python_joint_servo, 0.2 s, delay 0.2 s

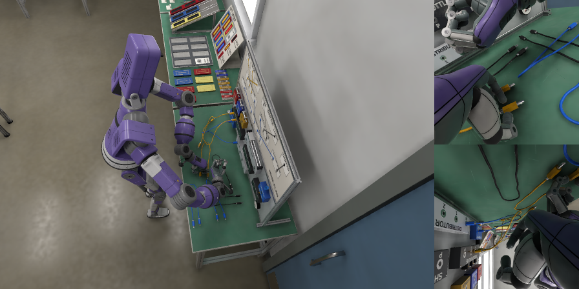R joints 70 54 -108 76 17 56 -107, 457 -150 146, 52 76 39, -32 60 -73, 6, tips 18 32 106, 18 62 107, 6 44 74, -10 41 66. L joints 69 2 -116 94 9 -68 114, 322 -160 2, 0 -21 -98, -97 22 -5, 9, tips 18 -30 107, 18 -64 108, 7 -43 74, -10 -40 66. Torso joints 525. Base. Camera 153 -886 1576, 17 50 -85, 98 -19 8
right.servo_j([1.217, 0.941, -1.877, 1.320, 0.297, 0.976, -1.871])
right.gripper.move(0.006)
right.move_thumb(0.018, 0.032, 0.106)
right.move_index(0.018, 0.062, 0.107)
right.move_middle(0.006, 0.044, 0.074)
right.move_ring(-0.010, 0.041, 0.066)
left.servo_j([1.201, 0.037, -2.023, 1.643, 0.159, -1.183, 1.995])
left.gripper.move(0.009)
left.move_thumb(0.018, -0.030, 0.107)
left.move_index(0.018, -0.064, 0.108)
left.move_middle(0.007, -0.043, 0.074)
left.move_ring(-0.010, -0.040, 0.066)
torso.move(0.525)
base.move(0.000, 0.000, 0.000)

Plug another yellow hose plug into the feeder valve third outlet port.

right.gripper.move(0.007)
right.move_thumb(0.017, 0.031, 0.107)
right.move_index(0.018, 0.063, 0.108)
right.move_middle(0.006, 0.044, 0.075)
left.servo_j([1.164, 0.044, -2.012, 1.623, 0.117, -1.176, 1.982])
left.move_thumb(0.018, -0.029, 0.107)
left.move_index(0.018, -0.065, 0.108)
